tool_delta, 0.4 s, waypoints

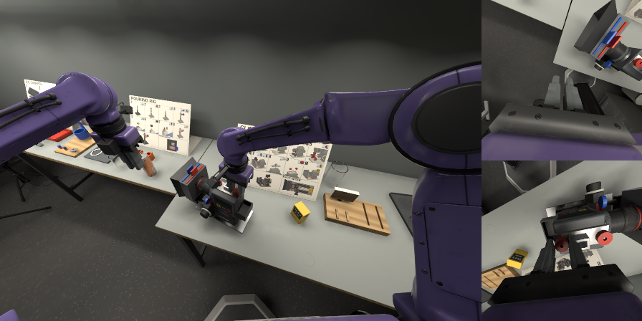R -14 466 318, 0 100 0, -87 0 49, 29. L -317 352 335, 0 100 0, 99 0 -13, 12. Base. Camera 1537, 0 71 70, 100 0 0

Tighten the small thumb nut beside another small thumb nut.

R501500484500500495500 L500500500 B500500500
